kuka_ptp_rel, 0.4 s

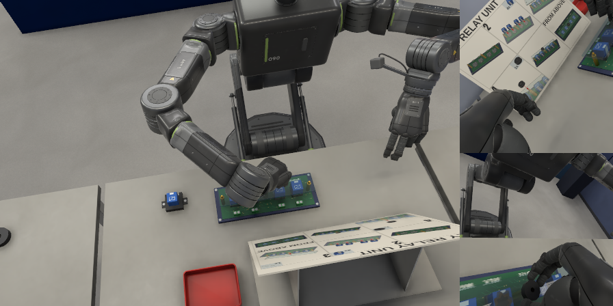R joints 107 30 -92 66 133 -101 -96, 514 -145 73, 0 0 -100, -74 67 0, 25, tips 17 25 125, 24 65 126, 6 65 125, -10 43 56, -22 42 51. L joints 106 59 -74 121 82 -77 39, 472 184 123, 0 -1 -100, -91 42 0, 67, tips 15 -6 124, 24 -88 125, 6 -88 125, -10 -40 66, -21 -39 60. Torso joints 188. Base. Camera 940 -235 923, -54 1 -84, 14 99 -8

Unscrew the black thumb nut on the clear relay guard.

R: PTP_REL {A1 3.51, A2 13.31, A3 -4.14, A4 19.07, A5 -4.06, A6 28.04, A7 37.72}
R: GRIP(30.6)
R: SET_thumb({thumb_x -1.2, thumb_y -1.5, thumb_z 0.0})
R: SET_index({index_x 0.0, index_y 2.7, index_z 0.0})
R: SET_middle({middle_x 0.1, middle_y 2.5, middle_z 0.0})
R: SET_ring({ring_x -0.3, ring_y -2.8, ring_z 2.9})
R: SET_little({little_x -0.4, little_y -1.0, little_z 1.1})
L: PTP_REL {A1 -0.26, A2 0.07, A3 -0.13, A4 0.00, A5 -0.16, A6 0.23, A7 -0.06}
L: GRIP(67.3)
SET_torso({t1 1.3})
